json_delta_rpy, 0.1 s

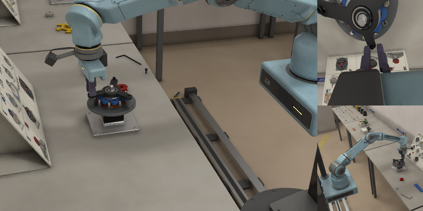R 733 32 117, 0 0 -100, -10 100 0, 15. Base. Camera 921 1212 743, -26 -83 -49, -96 29 2

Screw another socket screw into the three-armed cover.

{"arm": {"position": {"x": 0.7, "y": 0.6, "z": -0.8}, "rotation": {"roll": 0.1, "pitch": -0.1, "yaw": 6.6}}}
